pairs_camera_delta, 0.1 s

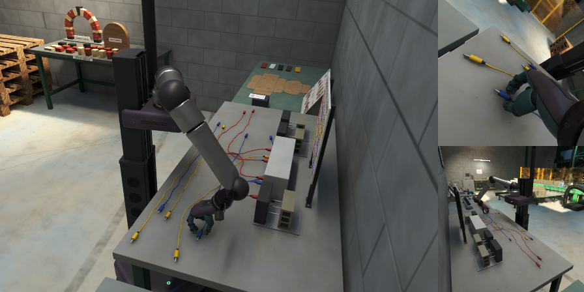R -65 300 1135, -5 86 51, -96 -19 22, 25, tips 15 27 125, 24 67 126, 7 66 125, -10 41 66, -21 39 60. Base. Camera 855, 5 -86 -51

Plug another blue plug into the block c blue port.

position x=+0 y=+4 z=+2 rotation rx=-0.1 ry=+0.0 rz=-0.1 grip=+1 thumb thumb_x=+0 thumb_y=-1 thumb_z=+0 index index_x=+0 index_y=+0 index_z=+0 middle middle_x=+0 middle_y=+1 middle_z=+0 ring ring_x=+0 ring_y=+0 ring_z=+0 little little_x=+0 little_y=+0 little_z=+0 | base forward=+0 left=+0 turn_left=+0.0
